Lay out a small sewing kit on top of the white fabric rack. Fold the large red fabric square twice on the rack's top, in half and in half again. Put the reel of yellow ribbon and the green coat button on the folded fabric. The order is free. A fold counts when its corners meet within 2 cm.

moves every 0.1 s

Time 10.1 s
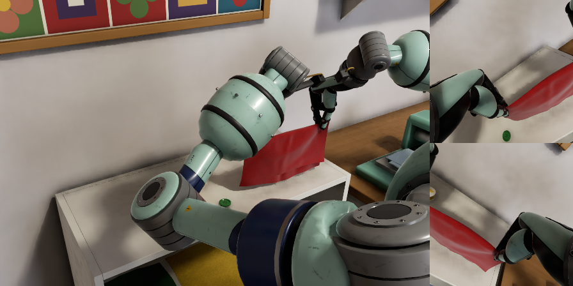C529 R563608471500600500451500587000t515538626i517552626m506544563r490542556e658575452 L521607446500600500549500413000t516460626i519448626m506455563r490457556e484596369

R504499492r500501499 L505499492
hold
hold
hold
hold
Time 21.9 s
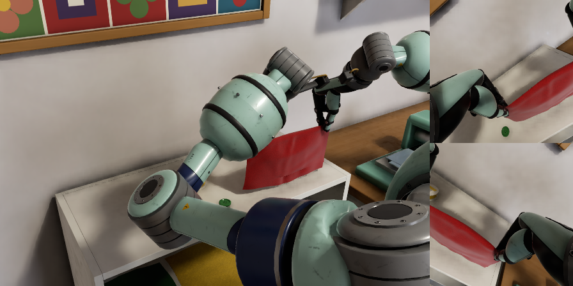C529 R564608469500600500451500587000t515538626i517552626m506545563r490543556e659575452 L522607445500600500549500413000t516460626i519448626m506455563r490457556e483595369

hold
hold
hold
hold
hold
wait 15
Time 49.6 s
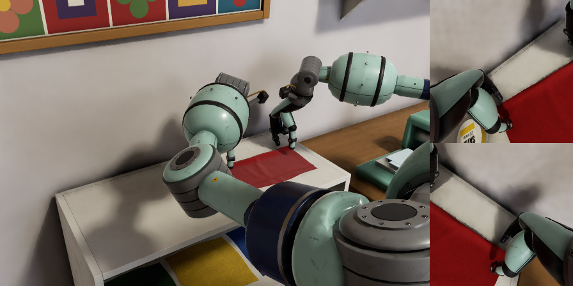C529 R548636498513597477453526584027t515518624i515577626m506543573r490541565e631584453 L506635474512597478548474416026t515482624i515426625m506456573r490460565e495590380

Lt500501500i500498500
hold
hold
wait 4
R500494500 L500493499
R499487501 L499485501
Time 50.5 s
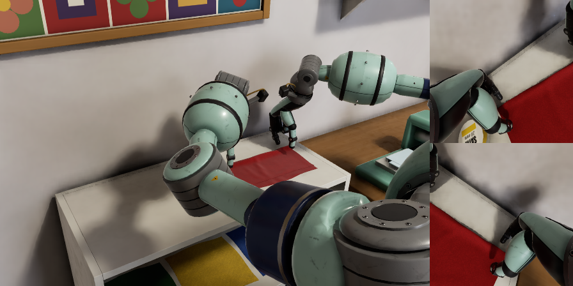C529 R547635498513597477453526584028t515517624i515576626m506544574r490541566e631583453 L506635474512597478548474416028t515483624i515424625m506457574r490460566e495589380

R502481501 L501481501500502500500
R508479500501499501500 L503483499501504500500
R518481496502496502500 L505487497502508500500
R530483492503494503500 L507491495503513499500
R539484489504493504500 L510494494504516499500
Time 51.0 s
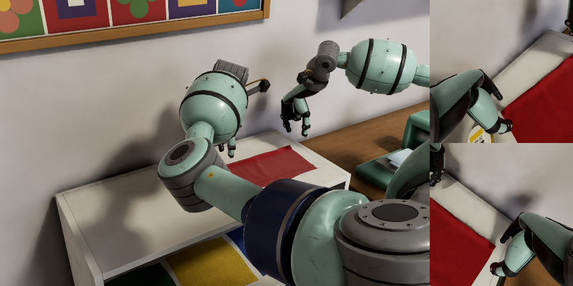C529 R555626497511598481448522582028t515517624i515576626m506544574r490541566e641580454 L507627474510597479536476410028t515483624i515424625m506457574r490460566e493587380

R543484488505493504500 L512495493505517500500
R545483488505493504500 L512496493504518500500
R544484488504492504500 L511496493504518499500e498501498
R544485488504492504500e540501487 L511495493504518499500
R544484488504492504500 L511495493504517499500
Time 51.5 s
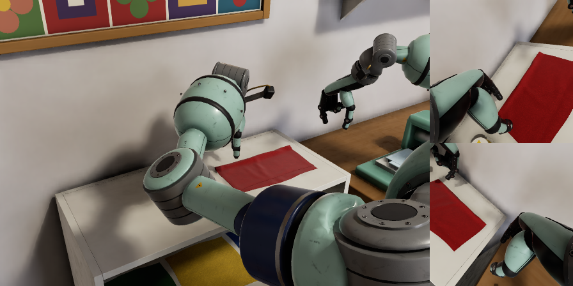C529 R580616491505600494434508575028t515517624i515576626m506544574r490541566e671578447 L514625471504599485500485401028t515483624i515424625m506457574r490460566e488589376

R542485488504493503500 L511496493504517499500
R536486490504494503500 L511496493504517500500
R527490492502495503500 L511496492505517499500
R519492494501496502500 L510496492504518499500
R512495496 L510496493504518500500
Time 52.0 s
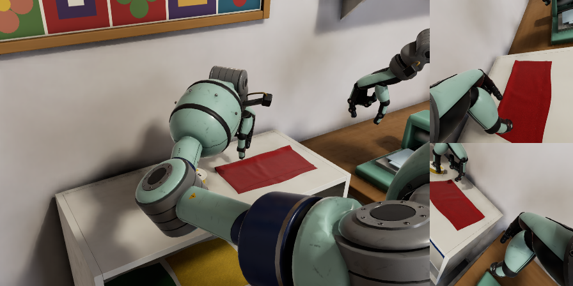C529 R596610487500600500427500568028t515517624i515576626m506544574r490541566e690574437 L519623468500600492467493406028t515483624i515424625m506457574r490460566e485592373

L511496494504517499500
R501500499500500500500 L511496493504517499500
L510496493504516500500
L508496494503514500500
L507497495502511499500
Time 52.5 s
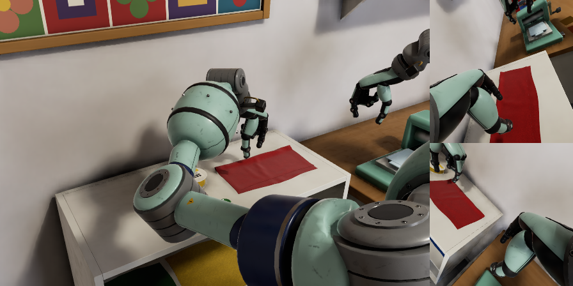C529 R596611487500600500426500568028t515517624i515576626m506544574r490541566e691574436 L524622466500600499441499420028t515483624i515424625m506457574r490460566e485594371

R501499499 L505498496502506499500
L503499498501502500500
L501499498
hold
hold
hold
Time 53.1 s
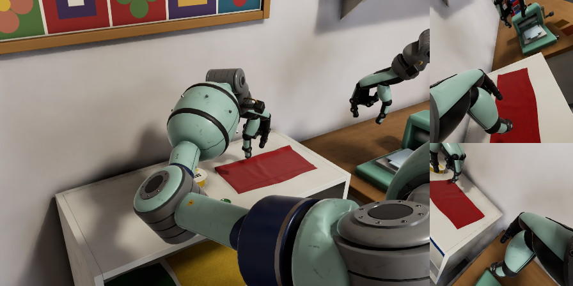C529 R596611487500600500427500568028t515517624i515576626m506544574r490541566e691574436 L525622465500600500438500422028t515483624i515424625m506457574r490460566e485595371

L504504502500505500500
L508510506500509500500
L511515509500513500500
L513517511500516500500
L513517511500516500500
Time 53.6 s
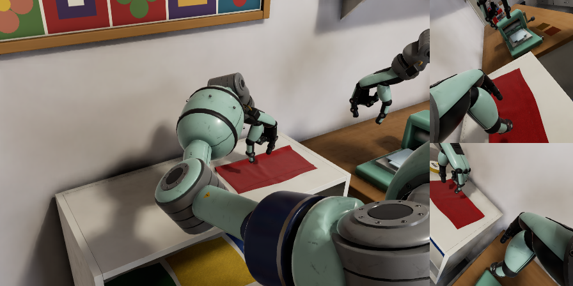C529 R596611487500600500427500568028t515517624i515576626m506544574r490541566e691574436 L529628470500600500424500435028t515483624i515424625m506457574r490460566e492595377

L513516509500515500500
L510513505500512500500e528488521
L506510502500508500500e522487516
L503508501501504500500e518491512
L503509499e515496509
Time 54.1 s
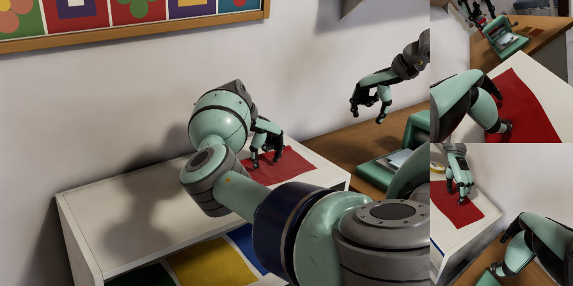C529 R596610487500600500426500568028t515517624i515576626m506544574r490541566e691573436 L533636474501600500412500452028t515483624i515424625m506457574r490460566e501592383

L502510497e511496508
L501509497
L500504497
L500504496
hold
hold
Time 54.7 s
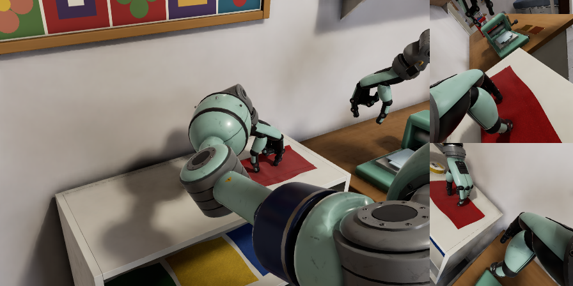C529 R596610487500600500427500568028t515517624i515576626m506544574r490541566e691573436 L534639474501600500413501452028t515483624i515424625m506457574r490460566e501592383

L500502497t500498500i500501500
L500501497t500495500i500505500
hold
Lt500495500i500505500
L500501496t500495500i500505500
Li500505500
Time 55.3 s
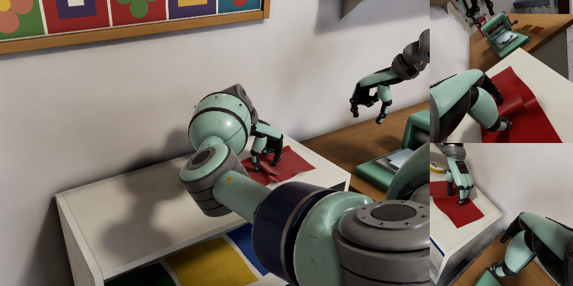C529 R596610487500600500427500568028t515517624i515576626m506544574r490541566e691574436 L533639475500600500413500452022t515479624i515428625m506457574r490460566e501592383

Lt500496500i500505500
Lt500495500i500505500
Lt500495500i500505500
Lt499495500i500506500
Lt500495500i501506500
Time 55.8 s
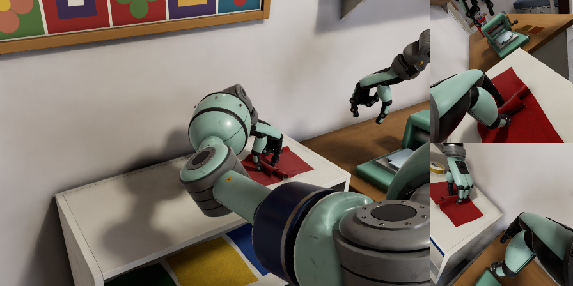C529 R596610487500600500426500568028t515517624i515576626m506544574r490541566e691574436 L533639475501600500413501452012t515473625i515435626m506457574r490460566e501592383

Lt500495500i501506500
L500501496t500495500i501507500
Lt500495500i501506500
Lt500494500i501507500
Lt500494499i501507499
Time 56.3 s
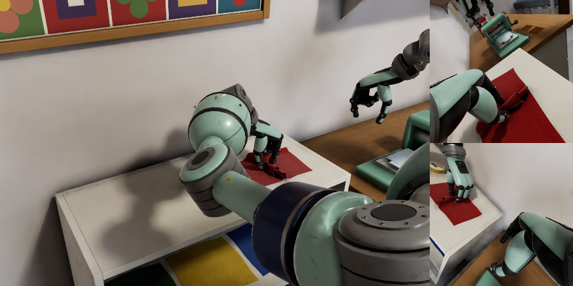C529 R596610487500600500427500568028t515517624i515576626m506544574r490541566e691574436 L534638475501600500413501452000t515465625i516443626m506457574r490460566e501592383

Lt500494499i501508498
Lt500495500i501507498
Lt500495500i500501500
L500500496t500496498i500505498e510493508
L500495497t501490496i502511496m500500498r500499498e509489508
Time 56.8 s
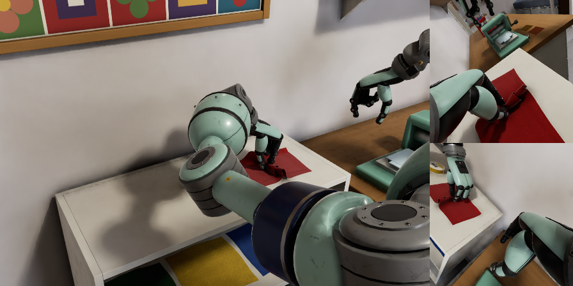C529 R596610487500600500427500568028t515517624i515576626m506544574r490541566e691573436 L533638474500600500412500452000t515462625i516446626m506457574r490460566e500591383

L500488497t501488496i502514495m500500497r500500497e507488507
L500480496m500500497r500500497
L500473496m500500497r500500497
L500468496m500500497r500500497
L500463495m500500497r500500497
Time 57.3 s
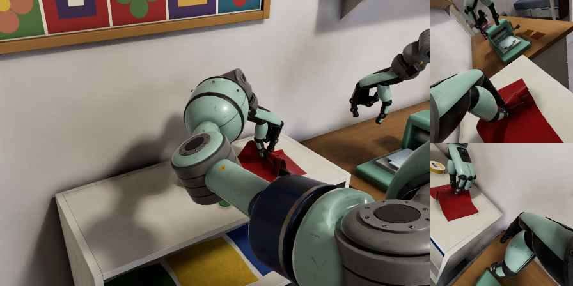C529 R596610487500600500426501568028t515517624i515576626m506544574r490541566e691573436 L533628474500600500413500451000t515462625i516448626m506456569r490460561e498585383

L498461493m500500497r500499497
L494464490m500500497r500499497
L489472484m500500497
L484482478m500500497r500499498e485494491
L483491476m500499498
